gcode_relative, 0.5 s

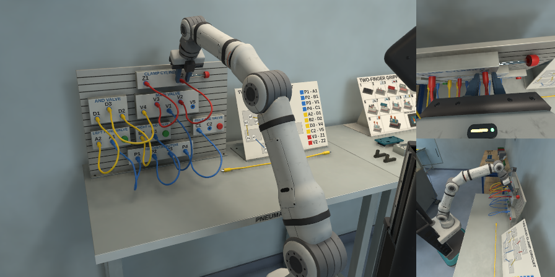R 531 -490 355, 35 -47 -81, -81 -59 0, 27. Base. Camera 149 679 606, 22 -90 -37, -97 -24 0

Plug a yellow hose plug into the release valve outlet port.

G91 G1 X-35.5 Y-0.3 Z4.7 A1.3 B1.1 C9.3 S26.7
